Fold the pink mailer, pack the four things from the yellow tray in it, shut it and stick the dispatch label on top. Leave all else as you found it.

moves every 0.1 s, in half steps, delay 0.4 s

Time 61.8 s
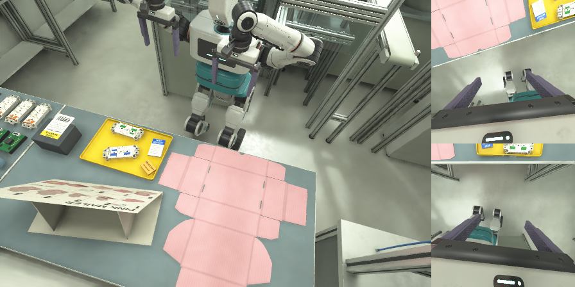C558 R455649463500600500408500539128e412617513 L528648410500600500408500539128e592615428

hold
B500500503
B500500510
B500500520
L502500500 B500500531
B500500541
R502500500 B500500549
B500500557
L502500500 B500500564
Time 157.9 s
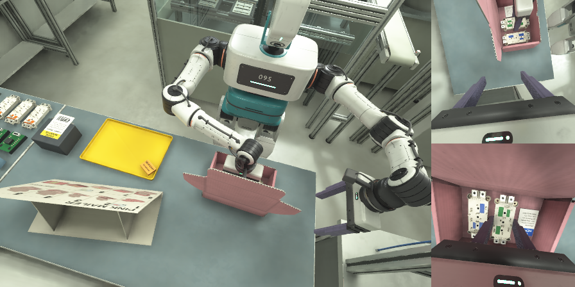C558 R538708336500600500404500529052e479640382 L591660298477597505528501596101e644626351

hold
hold
R500502500
R500498500
R500484500
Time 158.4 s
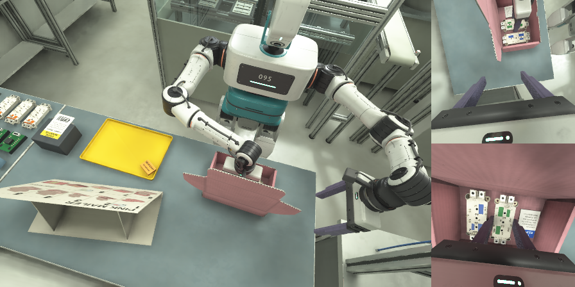C558 R539709336500600500404500529061e479640383 L591660298477597505528501596101e644626351

R500464500
R500424500
R492392502502498500500
R465394510502490500500e477444516
R433416522500482500500
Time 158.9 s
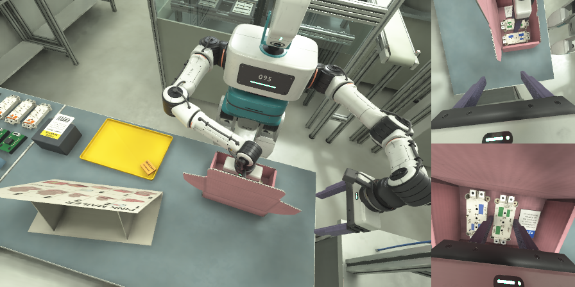C558 R539708336500600500404500529059e479639383 L591660298477597505528501596101e644626351

R403452532500476500500
R386482538502470500500
R378498540502468501500
R378500540500468502500e416508568
R377502538502466501500e421508575
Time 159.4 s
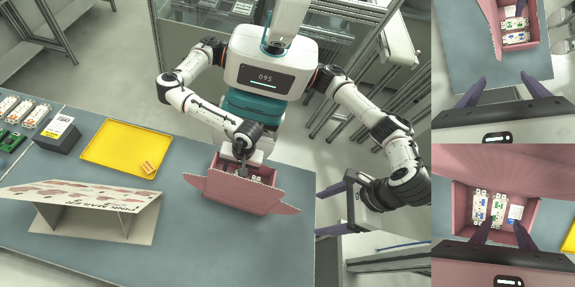C558 R528683340500600499402500520059e468628389 L591660298477597505528501596101e644626351

R377504536502464500500e430514577
R375512528502460500500e442516574
R375520518500454502500
R377526509500450502500
R378530505500448502500
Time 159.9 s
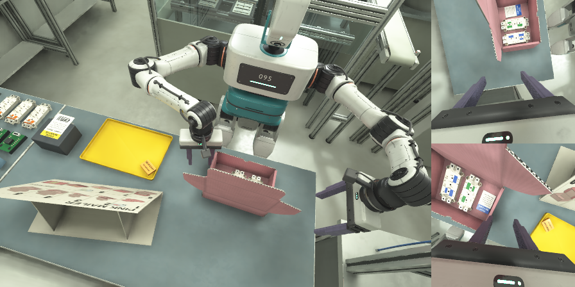C558 R495682350500600500401500489059e445631408 L591660298477597505528501596101e644626351

R382532504500448502500
R396528503500454502500
R433518502500470502500
R467508500499486502500e496498509
R489504498499494502500e499496502
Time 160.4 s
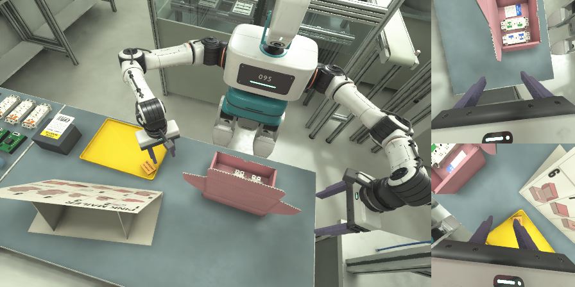C558 R461689354501600500416501447059e435637424 L591660298477597505528501596101e644626351

Re500498500
R502500500500500500500
hold
R502504500500500500495
R500530502
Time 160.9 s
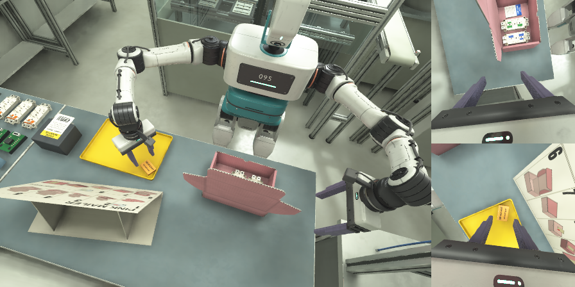C558 R448692354500600500428500431059e434637427 L591660298477597505528501596101e645626351

R499558502500498500500
R499566502500498500505
R500560500
R500544500
R498530500
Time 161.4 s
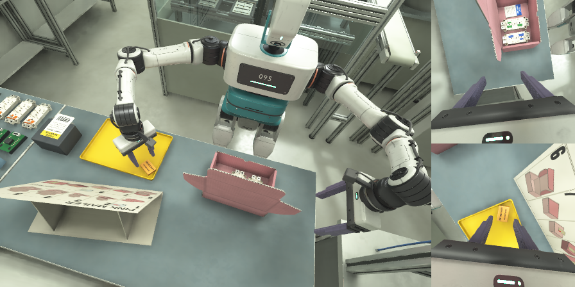C558 R448697354500600500428500431059e434640427 L591660298477597505528501596101e644626351

R500518500
R500510500500500500475
hold
hold
hold
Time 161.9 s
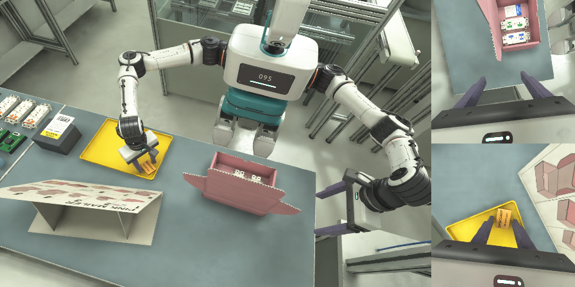C558 R448709354500600500428500430054e434644428 L591660298477597505528501596101e644626351

R500498500
R500490500
R500472500
R504434501e500472500 Le500498500
R515406501500498500500e502464493
R545412499500490500500e507466486
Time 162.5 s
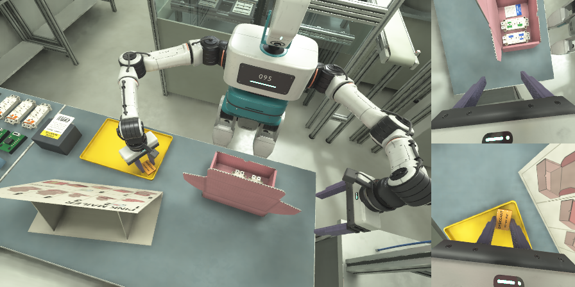C558 R448709354500600500428500430039e434644428 L591660298477597505528501596101e644626351

R582436499500482500500
R603456500502478500500
R609468500502476500500
R613476497500476500500
R613480491500476498500
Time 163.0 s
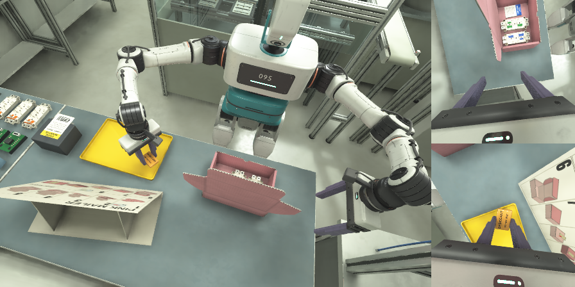C558 R458690354500600499433499425039e435636425 L591660298477597505528501596101e644626351

R613488483501478498500e544482436
R611496475501480498500
R609502467500480498500
R608504463498480500500
R605506464498480500500
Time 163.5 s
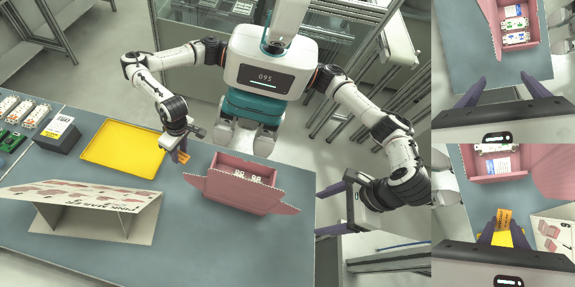C558 R489683353500600500452500412039e444632410 L591660298477597505528501596101e644626351

R593506469500482498500
R561504479500490498500
R526502490498496499500
R507500496498498499500
hold
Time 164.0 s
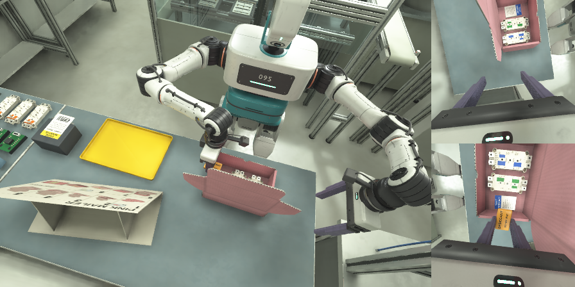C558 R517684344499600501469501405039e462631392 L591660298477597505528501596101e644626351

hold
R499500496500496500500e502492500
R499504494500494500500
R499528496
R500556498
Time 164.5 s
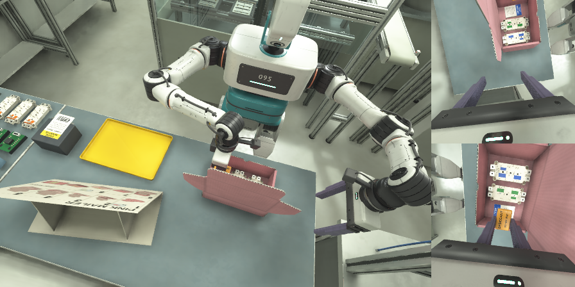C558 R521684342500600500471500404039e465631390 L591660298477597505528501596101e644626351

R500568498
R500568500
R500560500
R500550500
R500536500
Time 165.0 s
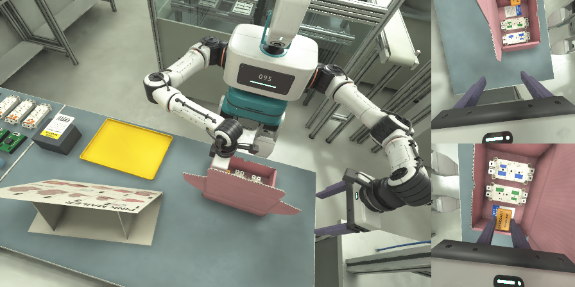C558 R521694341500600500473500404039e464636390 L591660298477597505528501596101e644626351

R500524500
R498514500
R500510500500500500514
R500504500500500500509
hold
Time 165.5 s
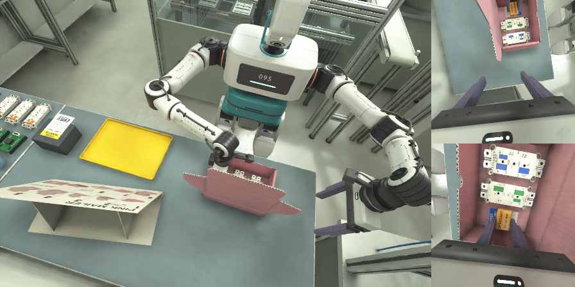C558 R521707341500600500473500404039e464642390 L591660298477597505528501596101e644626351

hold
hold
hold
hold
hold
R500498500
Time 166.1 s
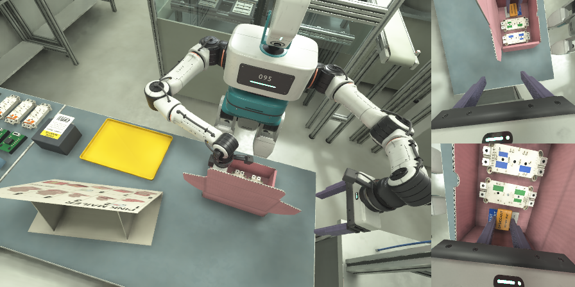C558 R521708341500600500473500404040e464643390 L591660298477597505528501596101e644626351

R500486500e498486500
R500464500
R500428500
R496398501500500500511
R474394504499500494500
R447406509498500490528
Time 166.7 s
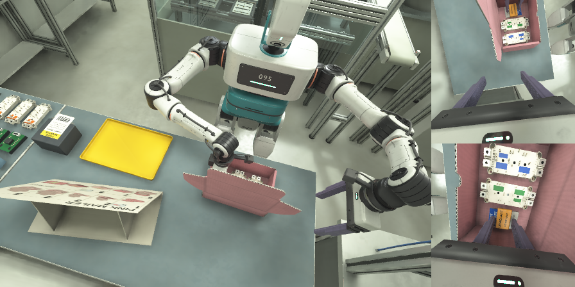C558 R521704341500600500473500404048e464640390 L591660298477597505528501596101e644626351

R417430514496500484500e434480557
R403450517495500481540e423494572
R397458515497500478500e431502572
R398458504497500480482
R408454477497500486500
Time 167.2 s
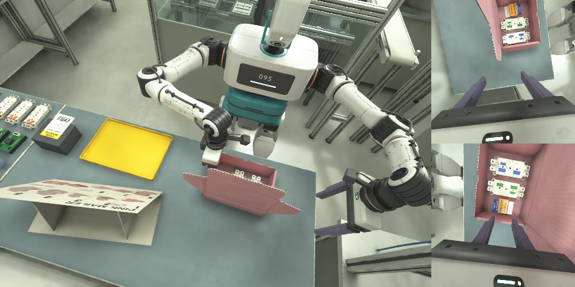C558 R510679343507600497473499404071e455631398 L591660298477597505528501596101e644626351

R422450449498500492460
R442452432499500496460
R460460429500500500461
R478474450
R490488476
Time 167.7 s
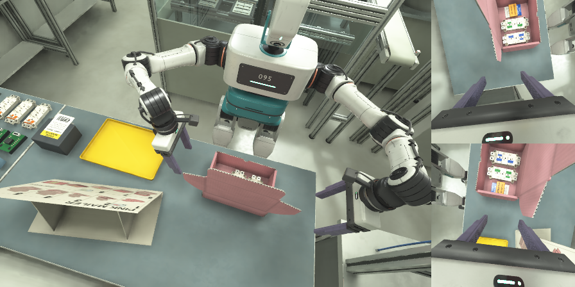C558 R484666340524597494473500404079e445630409 L591660298477597505528501596101e644626351

hold
R499500496
hold
hold
hold
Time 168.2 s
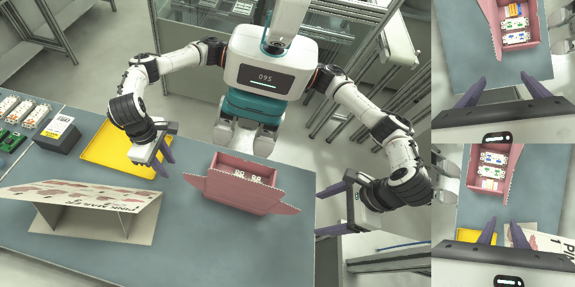C558 R478660329524597494474501404040e453625401 L591660298477597505528501596101e644626351

hold
R527504491507500504504 L486504501505500495467
R552508483516500508500 L469506501510500489460
R555510481514500509500 L455508503509498487460
R548508484 L447508509508498490460
R542504488 L440506515503500495476
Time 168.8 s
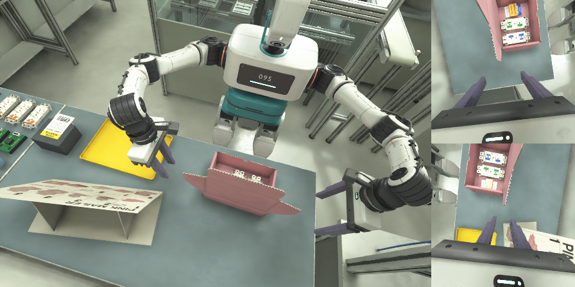C558 R478660329523597495473501404040e455625399 L591660298478597506528501596101e642626351

R540502488e521492487 L444504516
R527502491 L467504510
R508500498500500500460 L490502502500500500460
R500500500500500500460 L500500500500500500460
R500500500500500500460 L500498500500500500477
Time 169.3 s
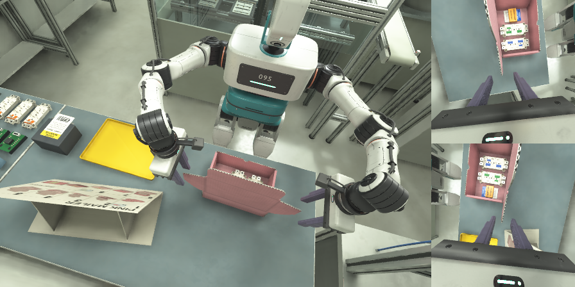C558 R492662324519598502473507404044e466623391 L577662300485598512527492596061e627624349

hold
R500498500500500500475
hold
R500500502500506500500 L500498502500496500500e509494502
R505498511500528502500 L501498512500474498500e530498503
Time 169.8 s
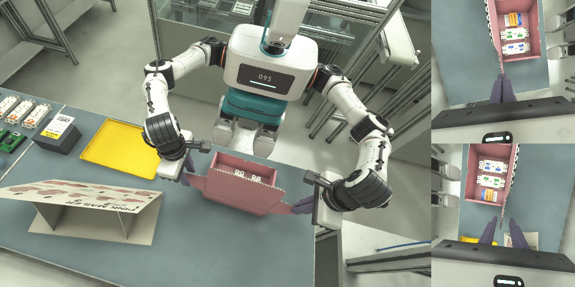C558 R494662324518598503473507404014e467623391 L575662301486598512527492596002e626624349

R510498522501552504500 L502496524499448496500e548504505
R517496529501570504500 L500496535499430496500e555506505
R524496529501580506500 L495496538499420494500e547500509
R531496525503584505500 L489496538499416494500
R534496523503586505500 L482496537501414494500
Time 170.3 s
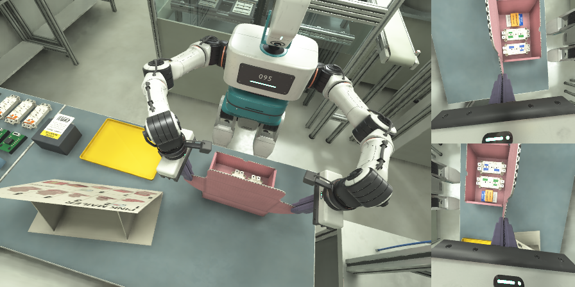C558 R495662325518598500460508409002e463623394 L575662303485598510513492599002e632624349

R539496517503586505500 L475496533501412494500
R542498512503586505500e520478491 L472496529499412494500
R541498507501582506500e526474490 L469498526497416495500
R540500505497576505500 L470500522495422497500e477464506
R536504504489566505500 L474502519488432501500e490462511
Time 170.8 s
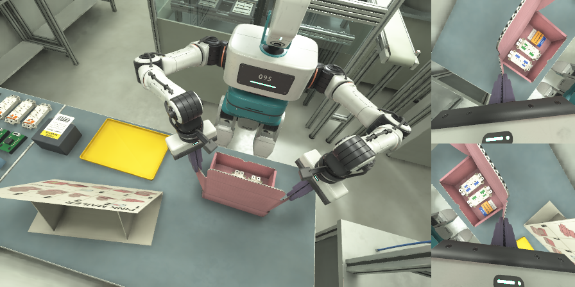C558 R502661332508599491407504463002e459621397 L572662313488599497441496580002e640623351

R530508505481552507500 L481508517479446505500e506478509
R518516506467530508500 L489516513468468512500
R508526508455512511500 L498524509456486515500
R502532508452504514500 L502530508452496514500
R499536504454502513500 L501534506453498511500
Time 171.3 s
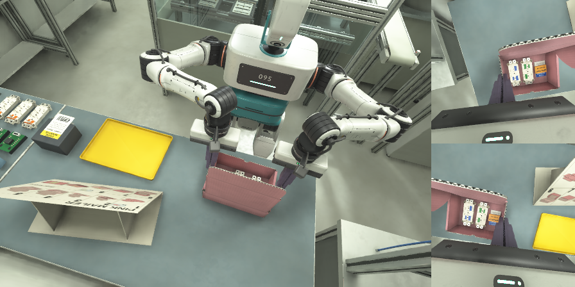C558 R512662334494599484405500533002e464616395 L565662320497599484402500522002e636616352

R498542499454502513500 L500540500453498511500e526530498
R497546497454502513500 L501542496454500513500
R497546495456500513500 L500540492456500513500
R496546491458500512500 L500540490457498510500
R494540493464500511500e513532478 L498534492465500508500
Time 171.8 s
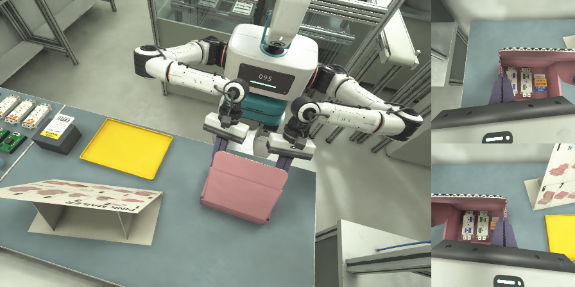C558 R514670336482582446409506540002e457618400 L564671322487582445401494513002e648621354

R497532495473498509500e514522482 L499526494473502507500
R497518495486500503500e506516490 L501512496486500501500
L500502498
R497504497
R497504497500500500500
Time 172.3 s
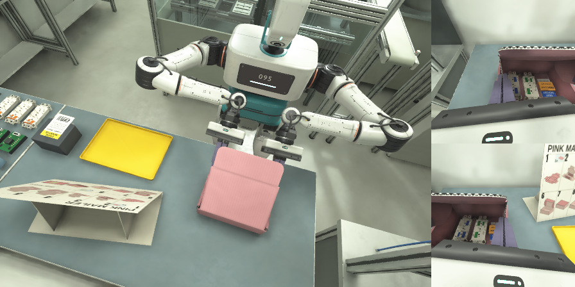C558 R514681335475553419407510536002e459626395 L564682320479552417402489518002e647633351

R497504497500500500522
hold
hold
hold
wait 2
R500496502502500500500
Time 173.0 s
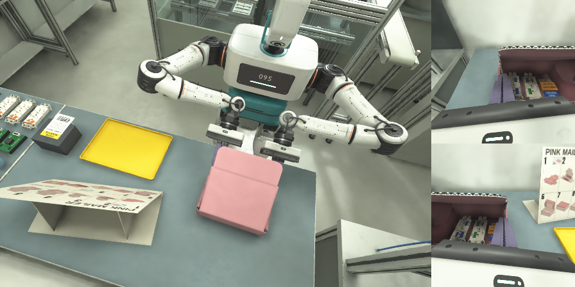C558 R514682335474549417407511535002e459627395 L564683320479549416402489518002e646633351

R505486519515500494500
R503476538526500488500
R480472544526496471500e430474577
R450474541518494455500e388494634
R441476535515494443500
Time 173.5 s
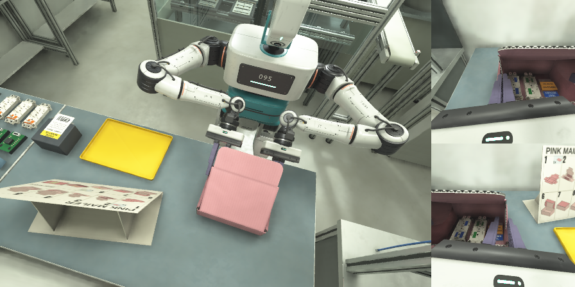C558 R514682336475554419407511536024e458626396 L564683320479550416402489518002e647633351

R448478525516490437500
R463478515517486432500
R485480508520484429500
R504482501524480428504
R516480496524478430500
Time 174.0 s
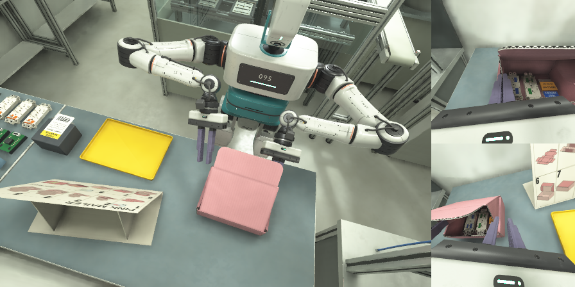C558 R503675346507572431416542535024e434628431 L564683320479550416402489518002e647633351

R517478496524478430500
R520476497524476428500
R520474497524476428507
R518472498524476430500
R517470496524476430500e517566442
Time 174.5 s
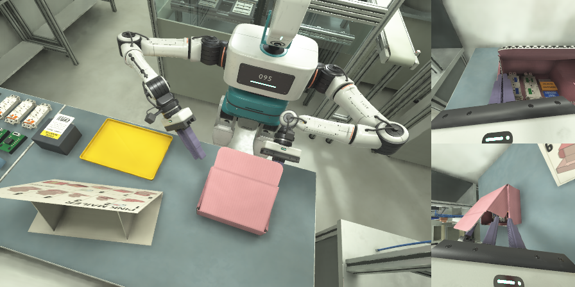C558 R503669346564561453451579537024e429638446 L564683320479550416402489518002e647633351

R517468496524476430500e526588438
R522470497523478435500e538606444
R534472494520482446500e544604454
R544476494515486459500e545586464
R550482496507492480500e534558477
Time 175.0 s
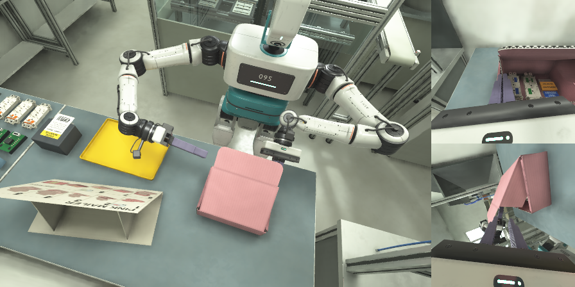C558 R508662345597514481498586552031e433653432 L564683320479550416402489518002e647633351

R547490497e520532489
R526496498
R508500498500502500469
R500500500
hold
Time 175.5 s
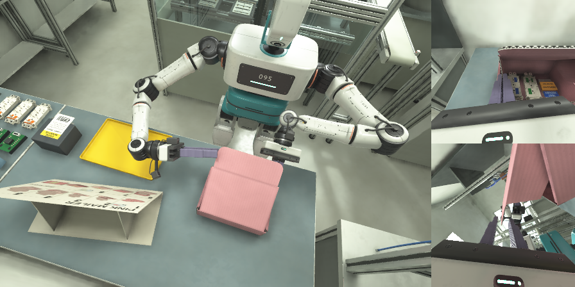C558 R519656344599485492517577562031e443673424 L564683320479550416402489518002e647633351

hold
hold
hold
hold
hold
